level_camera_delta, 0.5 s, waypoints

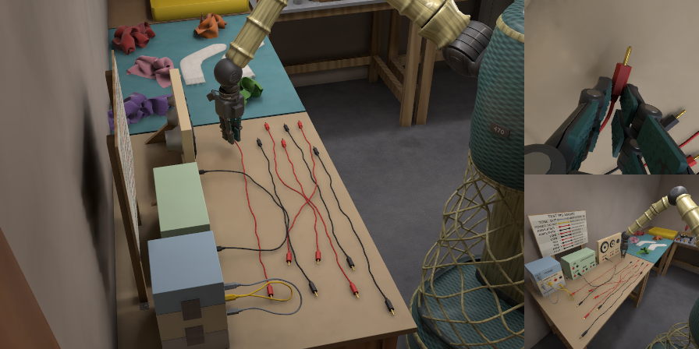R -136 1130 1760, -2 100 3, 78 0 63, 13. Base. Camera 1193, -2 59 81, 100 3 0

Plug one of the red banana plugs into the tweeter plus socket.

R487505532501437502487
